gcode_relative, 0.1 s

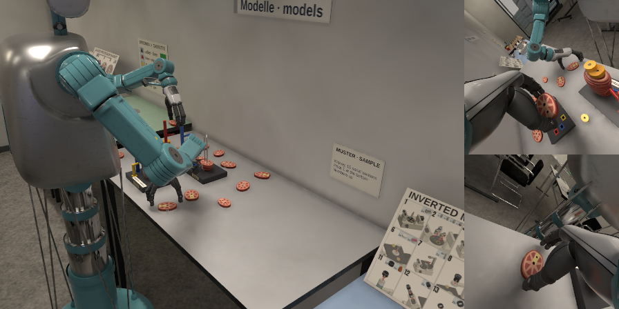R 268 -139 31, 0 0 -100, -94 33 1, 84, tips 15 -3 125, 21 96 126, 4 96 126. L 416 102 229, 2 -1 -100, -4 100 -1, 61, tips 14 -8 125, 21 -85 126, 4 -85 125. Base. Camera -146 -1298 750, 46 79 -41, 86 -51 0

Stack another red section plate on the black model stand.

T1 G91 G1 X0.0 Y0.0 Z0.0 A0.0 B0.0 C0.0 S84.7
T2 G91 G1 X14.0 Y-14.2 Z0.2 A0.4 B-0.2 C0.4 S46.5
